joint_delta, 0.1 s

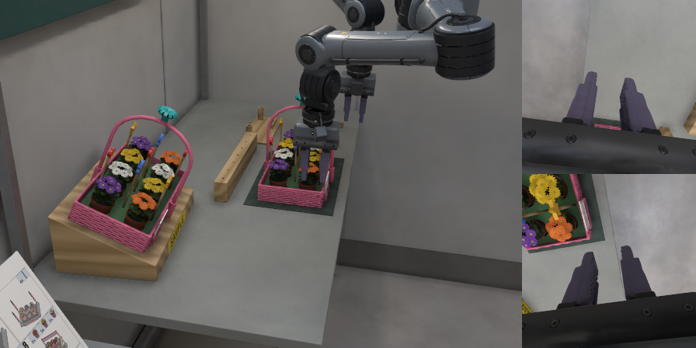R joints 100 -17 -105 122 -71 1 138, 176 69 287, 0 -4 -100, -100 0 0, 30. L joints 95 104 -107 133 -82 -9 28, 239 459 281, 0 0 -100, 100 0 0, 30. Torso joints 632. Base. Camera 128 1611 834, 18 -88 -43, -98 -21 3

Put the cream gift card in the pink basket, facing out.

R541508546545510524544500 L500500499500501499500500 T501 B500500500
